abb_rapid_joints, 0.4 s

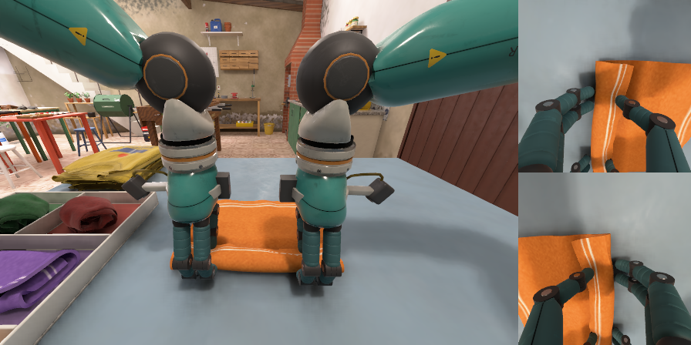R joints 83 43 -83 107 -102 77 83, 398 -71 25, 2 0 -100, -100 1 -2, 30, tips 0 -24 145, 12 23 147, -12 23 147. L joints 98 43 -102 107 -93 62 83, 406 78 26, 3 0 -100, 100 -1 3, 30, tips 0 24 146, 12 -23 147, -12 -23 147. Torso joints 482. Base. Head 0 24. Camera 200 0 251, 91 0 -41, 0 -100 0
T_ROB_R: MoveAbsJ [83.5,42.7,-83.4,107.3,-101.5,77.0,83.4], vmax, fine, tool0;
T_ROB_R: g_MoveTo 29.8;
T_ROB_R: Set_thumb [0.0,-23.8,145.3];
T_ROB_R: Set_index [11.5,23.2,146.6];
T_ROB_R: Set_middle [-11.5,23.0,147.0];
T_ROB_L: MoveAbsJ [98.1,43.1,-101.6,106.6,-93.0,61.8,83.1], vmax, fine, tool0;
T_ROB_L: g_MoveTo 29.8;
T_ROB_L: Set_thumb [0.0,24.0,145.8];
T_ROB_L: Set_index [11.5,-22.8,147.1];
T_ROB_L: Set_middle [-11.5,-23.0,146.8];
Set_torso [481.6];
Set_base [0.0,0.0,0.0];
Set_head [0.0,24.2];

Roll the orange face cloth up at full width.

T_ROB_R: MoveAbsJ [83.3,42.6,-83.5,107.2,-101.9,76.9,83.5], vmax, fine, tool0;
T_ROB_R: Set_thumb [0.0,-24.4,145.5];
T_ROB_R: Set_index [11.5,23.1,146.7];
T_ROB_R: Set_middle [-11.5,23.1,147.1];
T_ROB_L: MoveAbsJ [98.0,43.0,-101.7,106.6,-93.3,61.7,83.3], vmax, fine, tool0;
T_ROB_L: g_MoveTo 29.9;
T_ROB_L: Set_thumb [0.0,24.3,146.0];
T_ROB_L: Set_index [11.5,-22.8,147.2];
T_ROB_L: Set_middle [-11.5,-22.8,147.0];
Set_base [0.0,-0.1,0.0];
